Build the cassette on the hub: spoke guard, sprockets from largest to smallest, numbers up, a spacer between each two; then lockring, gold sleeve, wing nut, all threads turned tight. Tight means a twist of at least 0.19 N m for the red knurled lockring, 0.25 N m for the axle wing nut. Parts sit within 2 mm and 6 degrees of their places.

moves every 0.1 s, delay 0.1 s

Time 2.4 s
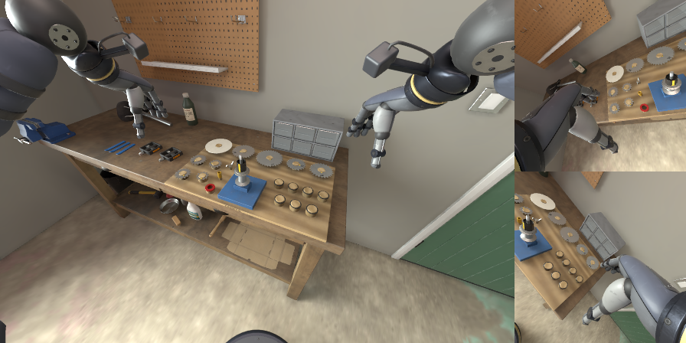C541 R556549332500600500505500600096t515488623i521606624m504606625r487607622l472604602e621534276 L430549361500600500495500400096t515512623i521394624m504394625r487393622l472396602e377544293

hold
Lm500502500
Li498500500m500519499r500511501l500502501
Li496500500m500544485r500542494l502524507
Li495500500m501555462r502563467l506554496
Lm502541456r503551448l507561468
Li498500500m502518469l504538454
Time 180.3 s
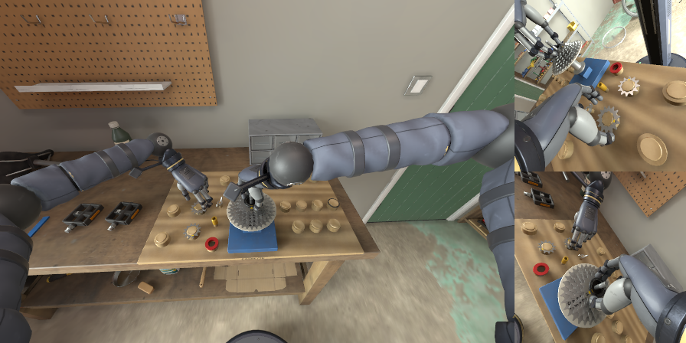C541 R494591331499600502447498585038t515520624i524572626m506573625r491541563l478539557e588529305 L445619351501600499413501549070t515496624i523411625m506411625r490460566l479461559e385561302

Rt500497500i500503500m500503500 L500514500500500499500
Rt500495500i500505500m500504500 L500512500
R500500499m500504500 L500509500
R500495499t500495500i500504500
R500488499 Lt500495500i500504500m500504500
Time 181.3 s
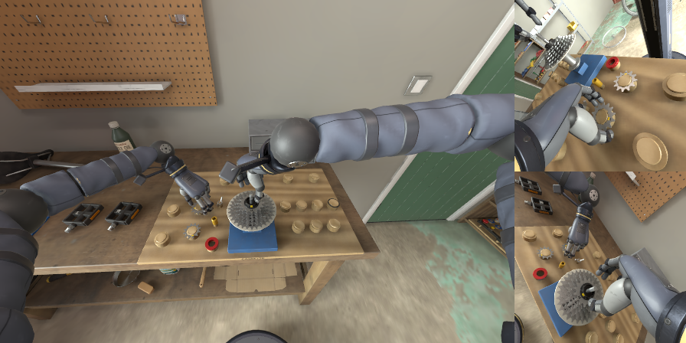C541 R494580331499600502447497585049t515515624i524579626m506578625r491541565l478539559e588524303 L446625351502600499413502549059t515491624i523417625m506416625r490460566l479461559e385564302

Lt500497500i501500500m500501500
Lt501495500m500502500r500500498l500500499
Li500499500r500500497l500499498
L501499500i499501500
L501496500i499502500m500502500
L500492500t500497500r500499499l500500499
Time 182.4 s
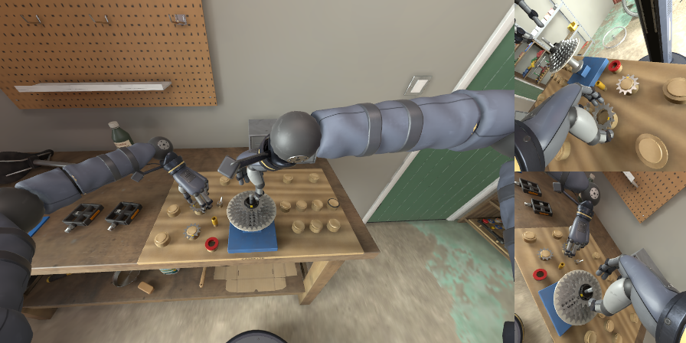C541 R494579331499600502447498585049t515515624i524579626m506578625r491540566l478539559e588523303 L446621351502600499413502549059t515491624i523417625m506416625r490459563l479460557e385563301

R501499500
hold
hold
hold
R505500503t500497501i500502500m500503500 L503495499500498500500
R513500506 L506490498500495500500
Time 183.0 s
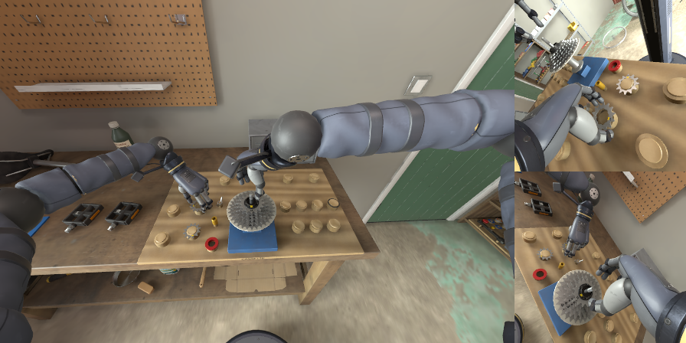C541 R494579331499600502447498585049t515515624i524579626m506578625r491540566l478539559e589523303 L446621351502600499413502549059t515491624i523417625m506416625r490459563l479460557e385563301

R524500509500499500500t500498500e521503489 L513481495500490500500e493489494
R533499513499498499500 L521474491500485500500
R542499517499498499500 L529466487501479500500
R547499520499497500500 L534461485501474499500
R550499521500497500500 L537458485501472499500
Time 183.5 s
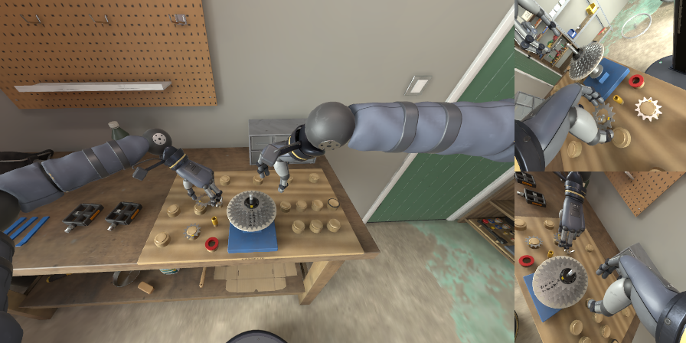C541 R511578337500600501444499583054t515512624i524581626m506581625r491540566l478539559e601526296 L456608347502600501403502523059t515491624i523417625m506416625r490459563l479460557e381558298

R549499521500497499500 L538458484500471499500e496476495
R544499519 L539458484500471499500e500472499
R537500516499498500500 L538460484501471499500e507469504
R526500511 L538465484501471499500e513467508
R516499507 L538473484500471499500
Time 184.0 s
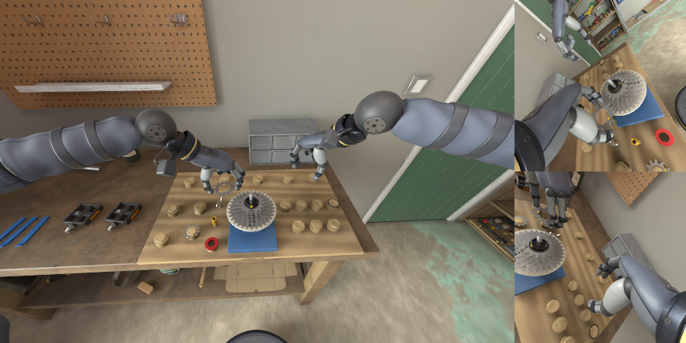C541 R535578347500600500441500580054t515512624i524581626m506581625r491540566l478539559e616534284 L477585338502600504405503470059t515491624i523417625m506416625r490459563l479460557e380544297

R508500504500500499500 L536485485500472499500
L531497487500475499500
L523508490501482499500
L516517494501487499500
L508519497500493499500
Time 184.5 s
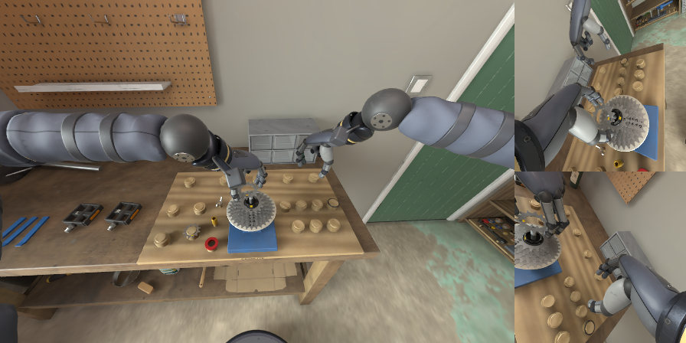C541 R538578348500600500440500580054t515512624i524581626m506581625r491540566l478539559e617535283 L493582331501600506426504433059t515491624i523417625m506416625r490459563l479460557e393531305

L503518498
L500513499500499500500
L500508500
L500503500
L500501500
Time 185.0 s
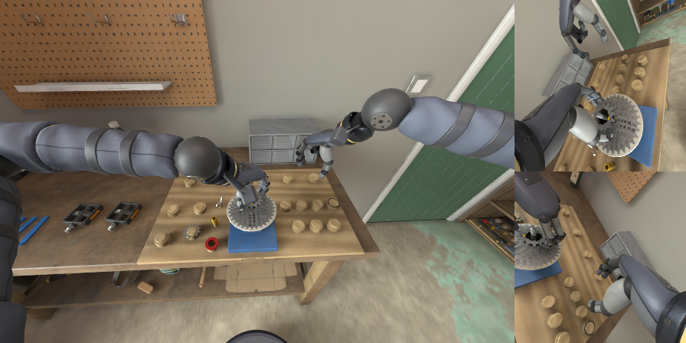C541 R538578348500600500440500580054t515512624i524581626m506581625r491540566l478539559e617535283 L495590330501600506429504430059t515491624i523417625m506416625r490459563l479460557e396534308

hold
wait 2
R505505500 L500501499499500501500
R511512502 L500502499499500503500
R520522504500501500500e511509489 L500503500
R529530506501502501500e513512485 L501503500
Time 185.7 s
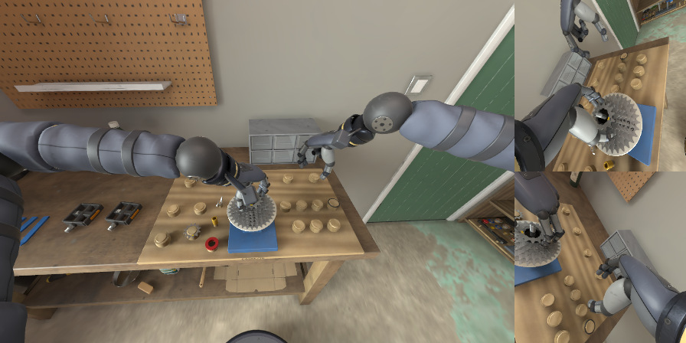C541 R540580349501600500440500580054t515512624i524581626m506581625r491540566l478539559e619537282 L495590330499600505429503430059t515491624i523417625m506416625r490459563l479460557e397534308

R535538506501503501500 L500503500
R539543507501503500500 L500503499
R540545508501503500500
R539545507500503501500 L500501500
R532540505500503500500
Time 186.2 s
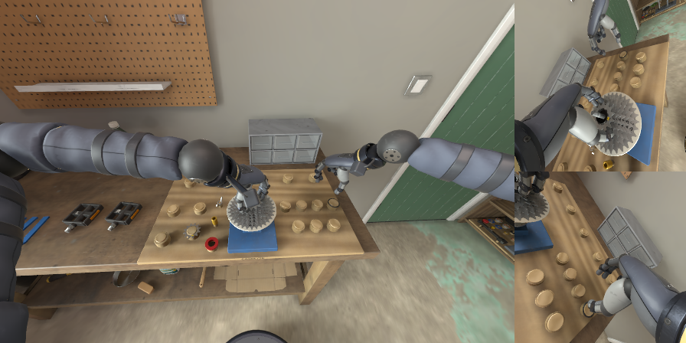C541 R559601352500600501444499583054t515512624i524581626m506581625r491540566l478539559e626546273 L495592330498600505429502429059t515491624i523417625m506416626r490459563l479460557e397535309

R524532504501502500500
R514522503
R506514501
R502506500
R501502500
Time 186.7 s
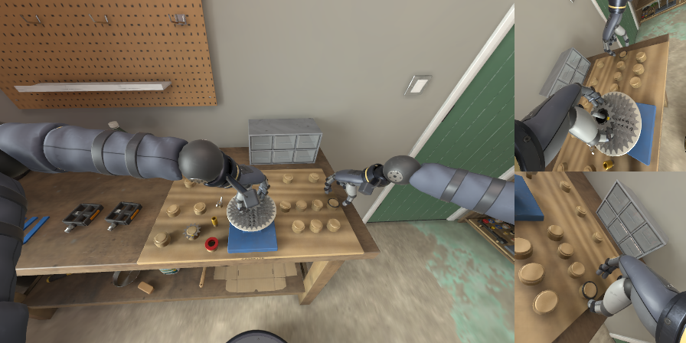C541 R570617354499600502447498585054t515512624i524581626m506581625r491540566l478539559e628553269 L494592330498600505429502430059t515491624i523417625m506416626r490459563l479460557e397535309

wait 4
R499499500
hold
R499499500
hold
hold
hold
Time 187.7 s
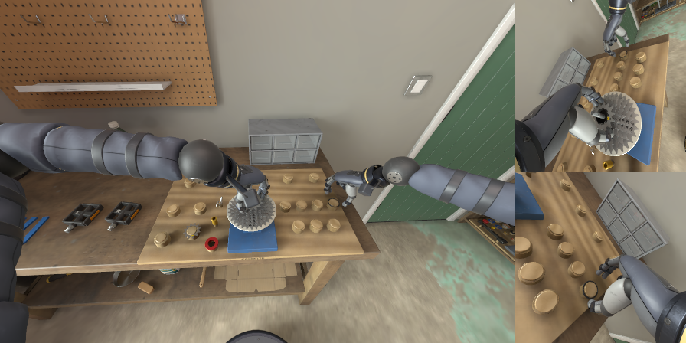C541 R570617354499600502447498585054t515512624i524581626m506581625r491540566l478539559e628553269 L495592330498600505429502430059t515491624i523417625m506416626r490459563l479460557e397535309

R500504500 Lt500498500i500501500m500501500
R499508500e499498501 Lt499500500i500501500m500501500
R499513500 Lt500502500i500498500m500498500
R499515500 Lt500503500i500497500m500497500
R500514500 Lt500504500i500495500m500495500
R500509500 L500499500i500495500r500500501l500500501
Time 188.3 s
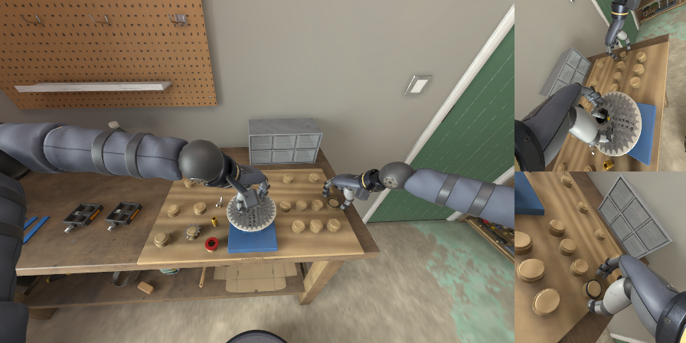C541 R570622354499600502447498585054t515512624i524581626m506581625r491540566l478539559e627553270 L495592330498600505429502430062t515492624i523416625m506414626r490459563l479460557e397535309

L500493500m500498500r500500502l500500502
Rt500505500i500496500m500496500 L500486500e500490497
R500500500t500506500i500495500m500495500 L500479499r500500502e500485495
Ri500494500m500495500 L500474499r500501501
Rt500504500i500494500m500495500 L500476500r500501501l501501501
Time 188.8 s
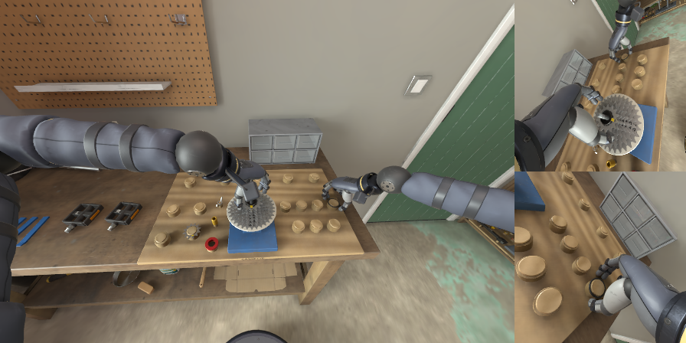C541 R570625354499600502447498585048t515516624i524578626m506578625r491540566l478539559e627554271 L495586330498600505429502430069t515495624i524411625m506411626r490459565l478460559e397531307

Rt500504500i500494500m500495500 L500483500
Ri500494500m500495500 L500491500
Rt501500500m500495500
Rt500501500i500498499m500499500
Rt501504499i500498499r499500499
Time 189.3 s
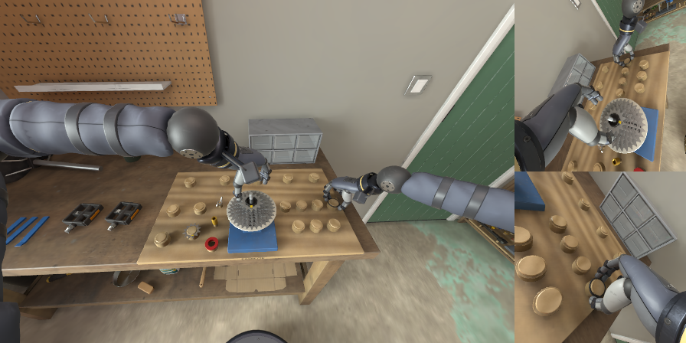C541 R570625354499600502447498585038t515518624i524571626m506571625r491540566l478539559e627554271 L495578330498600505429502430069t515495624i524411625m506411626r490460566l479461560e397527306

R500498500r499500498l501500499
R500496500i499497500m500499500l501500498
R500492500t500503500r500501498
R500489499
R499492499
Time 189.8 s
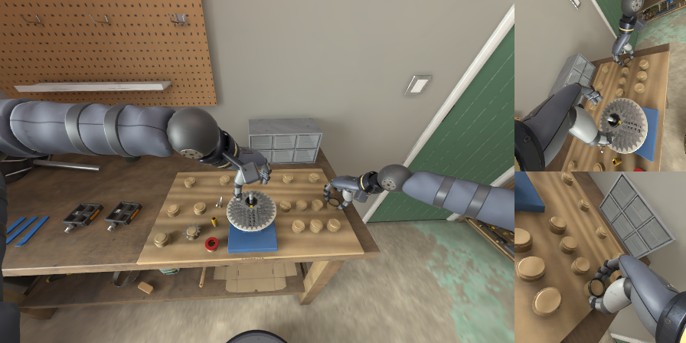C541 R570623354499600502447498585038t515519624i524571626m506572626r490540564l479539557e627554270 L495578330498600505429502430069t515495624i524411625m506411626r490460566l479461560e397527306

R499497500
hold
hold
hold
hold
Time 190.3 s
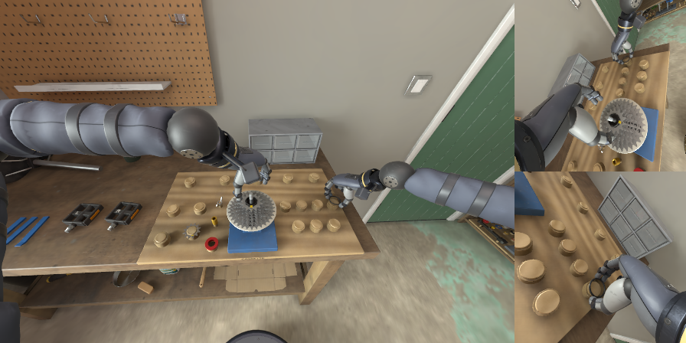C541 R570621354499600502447498585038t515518624i524570626m506571626r490541563l479539557e627553270 L495579330498600505429502430069t515495624i524411625m506411626r490460566l479461560e397527306

R497496499 L493500499500499500500t500498500i500501500m500501500
R492491497 L485500499500498500500t500496500r500499499l500499499
R482483494 L473499499500496499500t500498500r500499500l500499500
R472476491 L463499497499495499500t500497500i500502500m500502499r500500499l500500499
R461470487e494487510 L453499496499494499500i500503500m500503500r500500501l500500501e462509467
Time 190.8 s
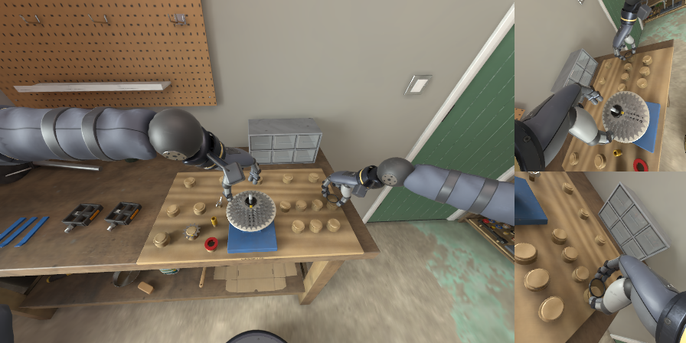C541 R564616352499600502447498585038t515518624i524570626m506571626r490541563l479539557e627552270 L486578330499600505432502426066t515493624i523412625m506412626r490459566l479460559e391529302

R454465485e491484515 L447499496499493499500t500497500i500501500m500501500r500500499l500501500e459512459
R451464484e487483520 L445500497499493499500t500499500i500502500m500502500r500500501l500500501e460517455
R450464484e483482523 L446500497498493499500e465519454
R450465484e480480525 L451499497498494499500t500501500
R450465484e477479526 L459500497499495500500
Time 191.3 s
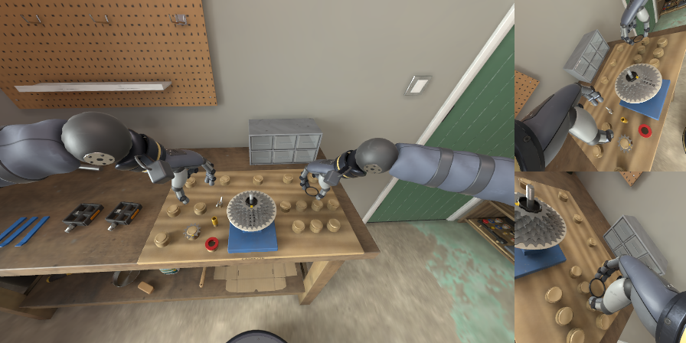C541 R539597345499600502447498585038t515518624i524570626m506571626r490541563l479539557e622544279 L458578329501600502442502418061t515491624i523415625m506415625r490460566l478461560e370537281

R450465484e472476527 L471500498499496500500
R451466484e468474526 L482500499
R452473484e464476525 L491500500500499500500
R453481484e463479523
R456491486
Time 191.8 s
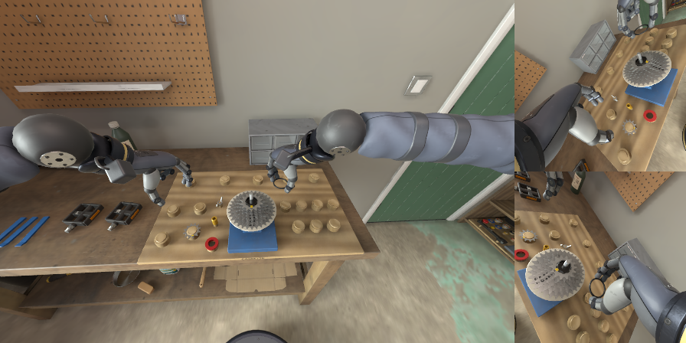C541 R512580337499600502447498585038t515518624i524570626m506571626r490541563l479539557e606531294 L446578328502600501446502416061t515491624i523415625m506415625r490460566l478461560e363543268

R461501487500501501500
R470511490t499504499i500498499m500499499r500500499l500500499
R479517493
R489519496
R496518498
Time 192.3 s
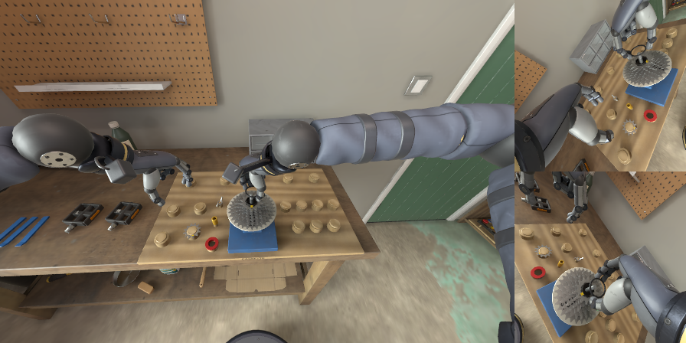C541 R495584332499600502448498585038t514518624i524570625m506571625r490541562l479539556e590528304 L446578328501600501446502416061t515491624i523415625m506415625r490460566l478461560e363543268

R499514499e499503502
R500509500e499501501 L500499500
hold
R500501500
hold
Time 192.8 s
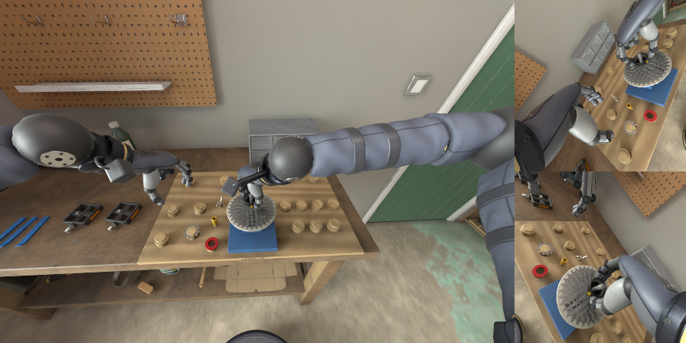C541 R494589331499600502448498585037t514519624i524570625m506571625r490541562l479539556e588530306 L446578328501600502446502416061t515491624i523415625m506415625r490460566l478461560e363543268

R501500500
Rt501504500i500498500
hold
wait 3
R501500500
hold
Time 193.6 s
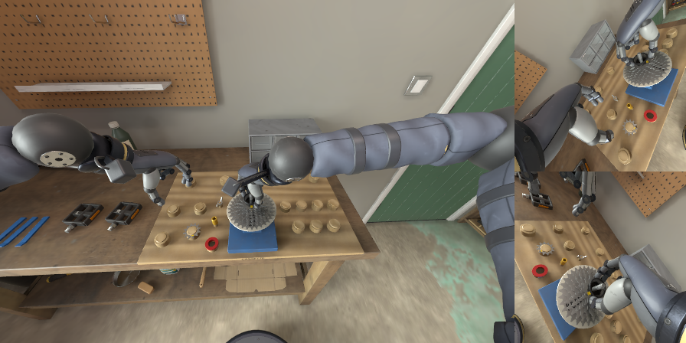C541 R494589331499600502448498585037t514519624i524571626m506572625r490541562l479539556e588530306 L446578328501600501446502416061t515491624i523415625m506415625r490460566l478461560e363543268

hold
hold
R500502499 L500508500
R500503498 L500517500
R500503499 L500530500
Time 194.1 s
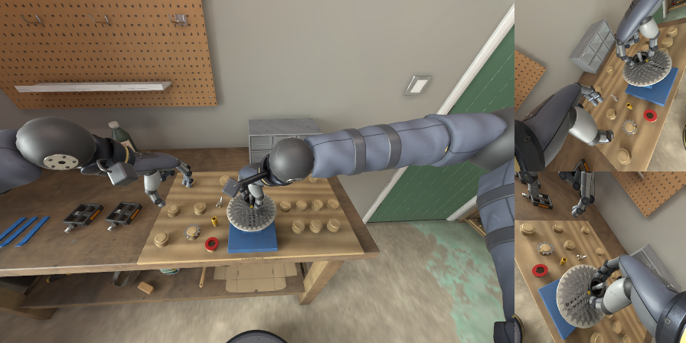C541 R494590331499600502448498585037t514519624i524571626m506572625r490541562l479539556e588531306 L446581328501600501446502416061t515491624i523415625m506415625r490460566l478461560e363543268

R500503499 L500542500
Rt502504500 L500553500
R500502500 L500558500
L500553500
L500543500
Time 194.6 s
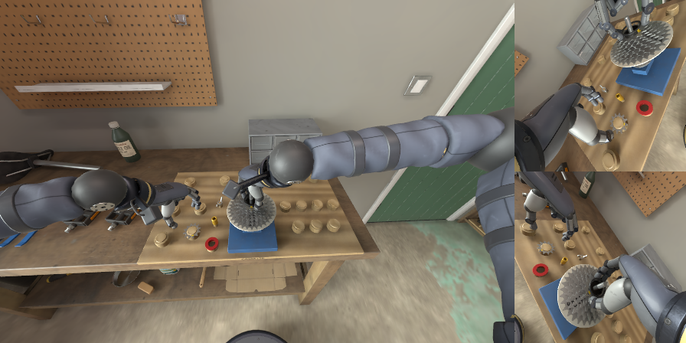C541 R494590331499600502448498585038t514519624i524571626m506572625r490541562l479539556e588531306 L446606328501600501446502416061t515491624i523415625m506415625r490460566l478461560e362550268

L500529500
L500517500
L500508500
Le501497503
hold
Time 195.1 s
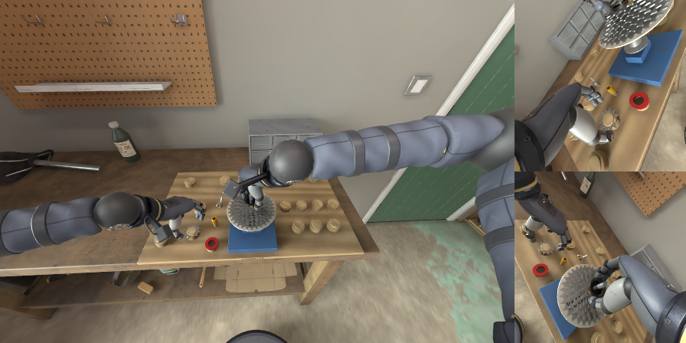C541 R494590331499600502448498585037t514519624i524571626m506572625r490541562l479539556e588531306 L446618328501600501446502416061t515491624i523415625m506415625r490460566l478461560e363554269

hold
hold
Rt501502500i500499500m500499500 L500503500
Rt501500500i500500501m500499500 L500507500500499501500
Rt500498500i500502500m500502500 L500512500
Rt500497500i500503500m500503500 L501514500
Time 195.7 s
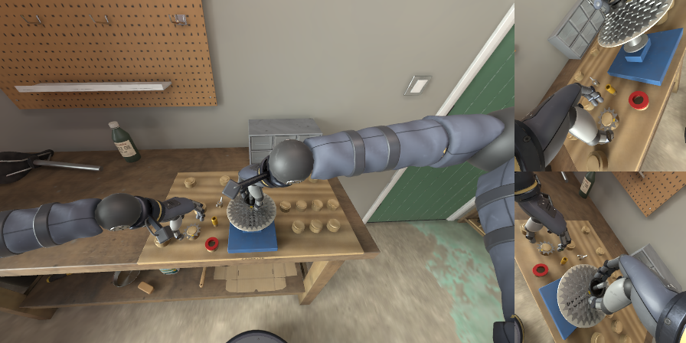C541 R494590331499600502448498585038t514519624i524571626m506572625r490541562l479539556e588531306 L446619328501600502447502415061t515491624i523415625m506415625r490460566l478461560e363554270

Rt500496500i500504499m500505500 L500512500
R500500500t500496500i500505500 L500509500
R500495499t500496500i500505500
R500489499t500496500m500502500 Lt500496500i500504500m500504500
R500480500t500501500i500503500r500500501l500500501 Lt500495500i500505500m500505500
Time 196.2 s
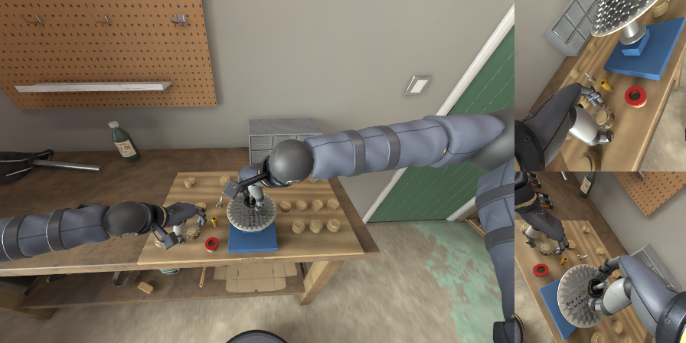C541 R494590331499600502448498585047t514514624i524576626m506577625r490541562l479539556e588531306 L446625328501600501447501415061t515491624i523415625m506415625r490460566l478461560e364555271

R500475500i500501500r500500502l500500502 Lt500495500i500505500m500505500
R500478500t501503500 L500500500t500496500i500505500m500505500
R500485500r500500502l500500502 Lt500496500i500505500m500505500
R500492500r500500502 Lt500501500i500505500m500499500
R500497500l501500501 Lt499500500i500501500m500501500
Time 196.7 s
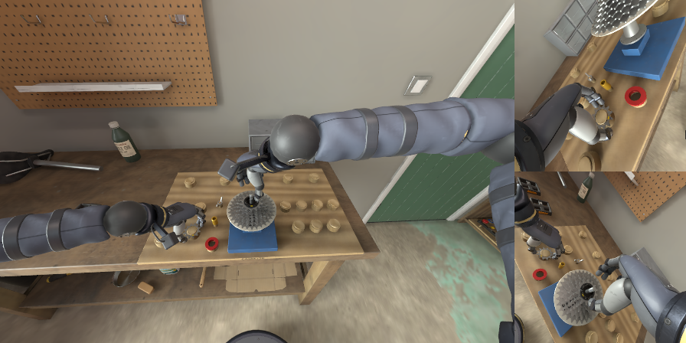C541 R494580331499600502448498585048t515515624i524578625m507578625r490541564l478539558e589526304 L446625328501600502447502415050t515487624i523422625m506421625r490460566l478461560e364555271

Lt500497500r500500499l501500499
Lt500495500m500502500r500500497l501500498
L500498500
L500496500i500501500l500500498
L500492500t500497500r500500499
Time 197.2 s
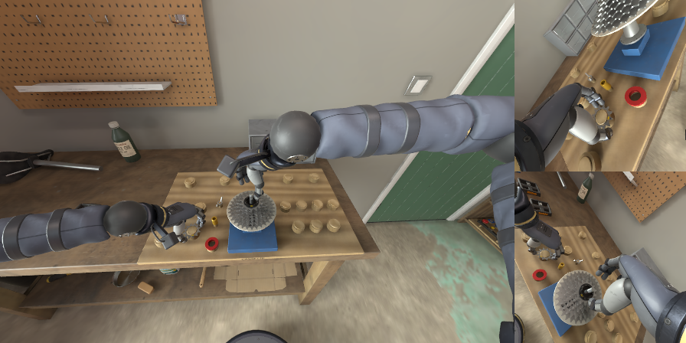C541 R494579331499600502448498585048t515515624i524578625m507578625r490541566l479539559e589526304 L446625328501600501447502415050t515487625i524423626m506421626r490460564l479461558e364555271

L500489500
L500492499r500499499
hold
hold
hold
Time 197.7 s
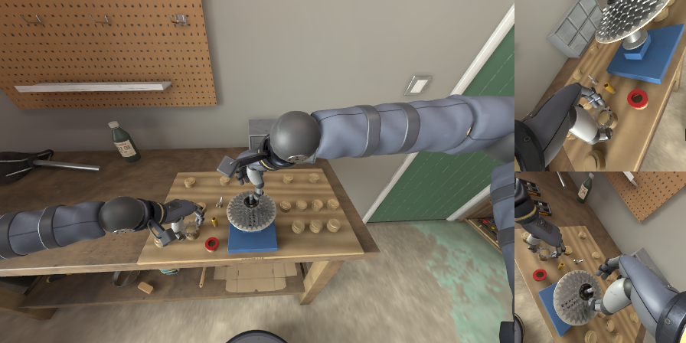C541 R494579331499600502448498585048t515515624i524578625m507578625r490541566l479539559e589526304 L446621328501600502447502415050t515487625i524423626m506421626r490459563l479461557e363554270

hold
R506500503 L503496500
R514500506500499499500 L506490501500501500500
R524500510500498499500e521503489 L514481501500503500500e505491512
R533499514499498500500e529505484 L521474502500504501500e507487519
R542498517499498500500 L529466502500506501500e513484526
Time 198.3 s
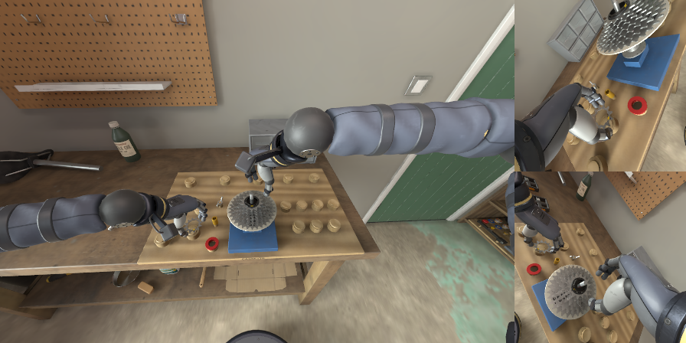C541 R502579334500600502446498584048t515515624i524578625m507578625r490541566l479539559e594526301 L451615328501600502445502417050t515487625i524423626m506421626r490459563l479461557e364552273

R548499520499497500500 L535461502500507500500e517481530
R550500521500497500500 L537459502500508500500
R548500521500497499500 L538459502500508500500
R543499519499497499500 L538458503500508501500
R536499516 L538459503500508501500
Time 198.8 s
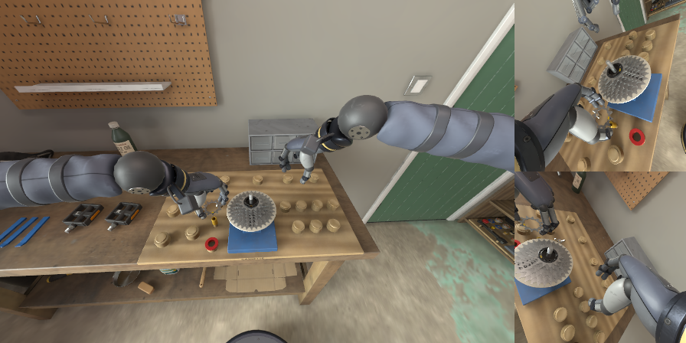C541 R527579344500600500442500581048t515515624i524578625m507578625r490541566l479539559e612533289 L469594329500600502434501425050t515487625i524423626m506421626r490459563l479461557e373542288

R526499511500499500500 L538465502500508500500e529474525
R517499507 L537473502500508500500e529478522
R508500503500499499500 L534485502500507500500e527487521
R501500501 L530498502500506500500t501497500e524494519
L522509502501505499500
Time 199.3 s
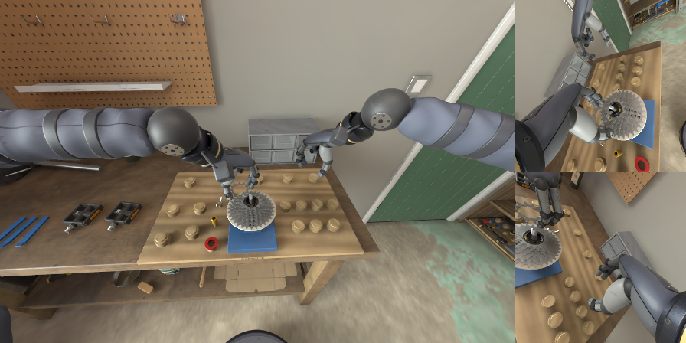C541 R538578348500600500440500580048t515515624i524578625m507578625r490541566l479539559e617537283 L489580330499600502424500435050t515487625i524423626m506421626r490459563l479461557e389530302

R499500500 L515517501501503499500
L507519500500502500500
L502517500
L500513500
L500508499
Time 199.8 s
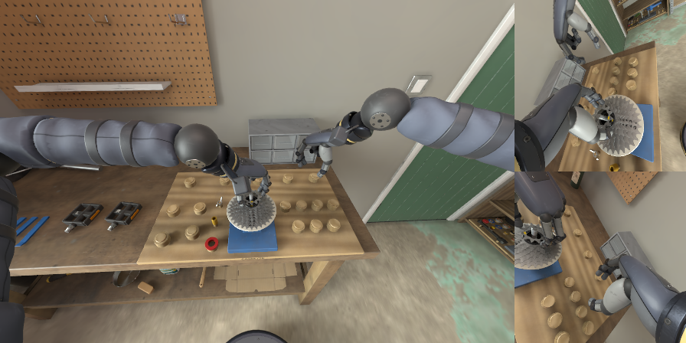C541 R537578349501600500440501580048t515515624i524578625m507578625r490541566l479539559e617537283 L495588330499600502421500439050t516487625i524423626m506421626r490459563l479461557e396533307

hold
L500501500
hold
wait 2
L499501499500501500500
L499502499500502500500
